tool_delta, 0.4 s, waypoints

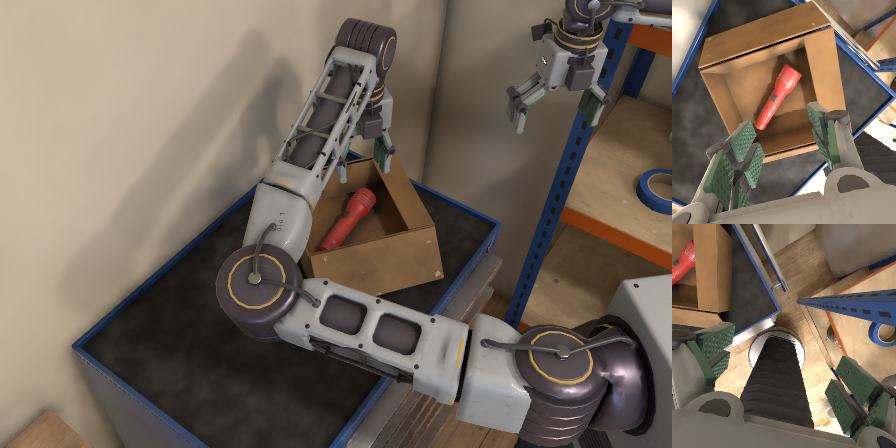R 356 682 847, 0 100 0, 99 0 16, 112. L 50 778 847, 0 100 0, 95 0 31, 65. Camera 966, 1 74 67, 100 -1 0

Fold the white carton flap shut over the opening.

R500500500500500500500 L487447480500500500538
